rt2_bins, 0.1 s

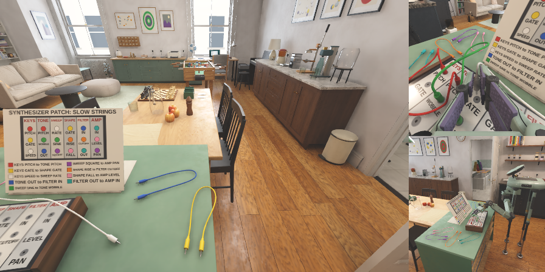R 533 595 112, 62 64 -45, 72 -70 0, 10. Base. Head -1 31. Camera 246 -2 490, 86 -2 -52, -2 -100 0

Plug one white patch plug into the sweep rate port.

0 127 126 125 128 128 128 255 128 128 128 128 128
